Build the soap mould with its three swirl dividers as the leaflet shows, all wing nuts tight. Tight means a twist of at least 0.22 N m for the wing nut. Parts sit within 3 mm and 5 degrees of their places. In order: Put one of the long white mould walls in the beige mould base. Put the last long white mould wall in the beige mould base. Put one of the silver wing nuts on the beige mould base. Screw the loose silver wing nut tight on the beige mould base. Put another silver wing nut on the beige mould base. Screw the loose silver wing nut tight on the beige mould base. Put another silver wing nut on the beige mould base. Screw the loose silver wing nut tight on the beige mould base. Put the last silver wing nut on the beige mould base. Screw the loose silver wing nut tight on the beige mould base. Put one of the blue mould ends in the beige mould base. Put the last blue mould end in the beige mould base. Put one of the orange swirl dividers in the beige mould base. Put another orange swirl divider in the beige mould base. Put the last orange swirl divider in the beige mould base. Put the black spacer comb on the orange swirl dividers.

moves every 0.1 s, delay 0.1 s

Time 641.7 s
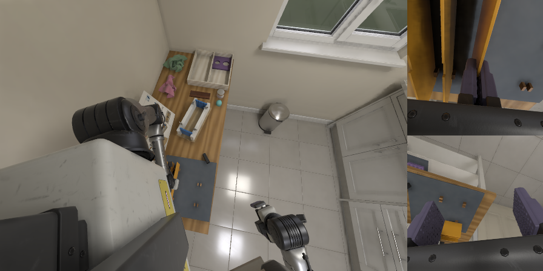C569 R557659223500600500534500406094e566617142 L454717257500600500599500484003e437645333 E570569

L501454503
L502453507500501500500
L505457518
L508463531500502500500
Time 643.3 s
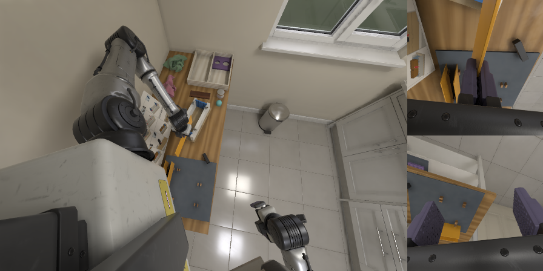C569 R557659223500600500534500406094e566617142 L472688328500600500595500468003e429588371 E570569

L514499558500504500500
L514500558500504500500
L514500558501504500500
L514501556501504500500
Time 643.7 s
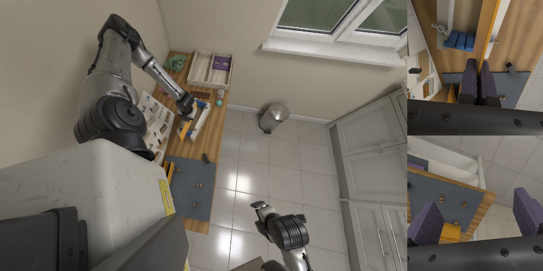C569 R557659223500600500534500406094e566617142 L477688349500600500593500464003e427581372 E570569

L512507549
L509514537500502500500
L505517520
L502516508
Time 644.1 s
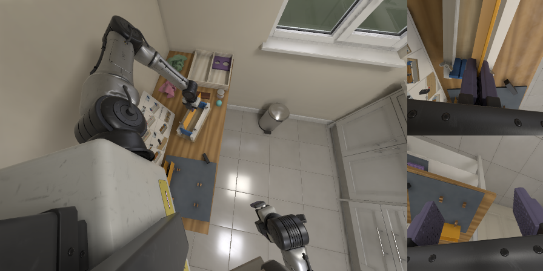C569 R557659223500600500534500406094e566617142 L482692371500600500591500460003e430582372 E570569

L500510502501501500500
hold
hold
hold
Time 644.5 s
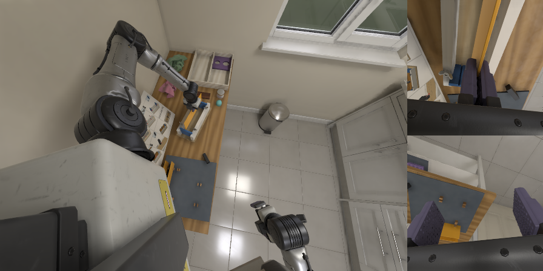C569 R557659223500600500534500406094e566617142 L483695372500600500591500459003e431585372 E570569

L500500499
L500502499
L500504498499499500500
L500505498
L500505499
L500505500
